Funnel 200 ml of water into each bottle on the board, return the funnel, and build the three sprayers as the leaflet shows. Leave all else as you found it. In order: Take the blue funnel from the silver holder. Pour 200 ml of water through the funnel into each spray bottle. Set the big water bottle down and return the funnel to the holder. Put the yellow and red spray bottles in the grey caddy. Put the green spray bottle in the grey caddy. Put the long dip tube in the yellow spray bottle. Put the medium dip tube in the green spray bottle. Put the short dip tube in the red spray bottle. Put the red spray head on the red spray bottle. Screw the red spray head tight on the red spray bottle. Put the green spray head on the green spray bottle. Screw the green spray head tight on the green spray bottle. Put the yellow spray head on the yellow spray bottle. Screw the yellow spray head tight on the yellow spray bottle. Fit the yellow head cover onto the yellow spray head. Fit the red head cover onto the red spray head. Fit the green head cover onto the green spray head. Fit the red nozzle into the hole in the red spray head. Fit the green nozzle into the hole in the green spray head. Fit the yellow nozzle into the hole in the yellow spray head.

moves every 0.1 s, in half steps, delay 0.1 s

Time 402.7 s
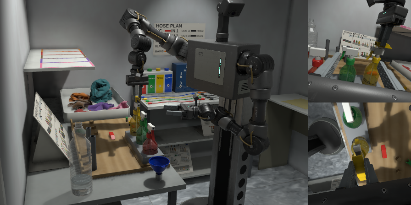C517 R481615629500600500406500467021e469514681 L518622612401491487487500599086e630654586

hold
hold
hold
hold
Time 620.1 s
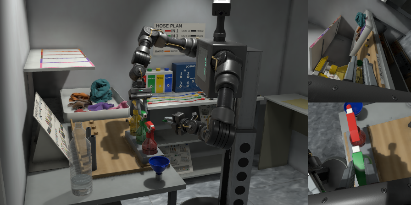C517 R491626601516587453406500467021e493537691 L521643630436511576521598503013e569617519

hold
R500500500
hold
hold
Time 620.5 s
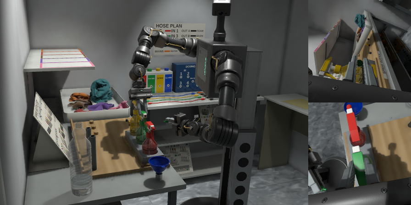C517 R491626601516587453406500467021e493537691 L522643628437510577515599499013e570613517

L505496483491506510500
L510490467482512521500
L511486458478516527500
L511484460478518527500
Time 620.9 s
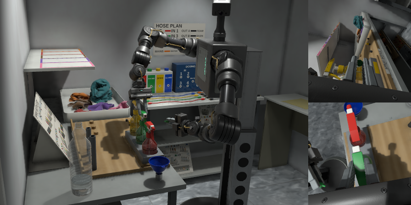C517 R491626601516587453406500467021e493537691 L523641623441511580503599489013e572606512

L508482463477518525500
L508482463477518525500
L506484464477518525500
L506484462475518526500
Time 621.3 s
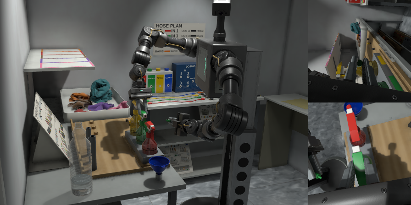C517 R491626601516587453406500467021e493537691 L525638616448514584485596475013e574596507

L506484462474518524500
L506484464476518523500
L504484463477518525500
L504484463475518526500
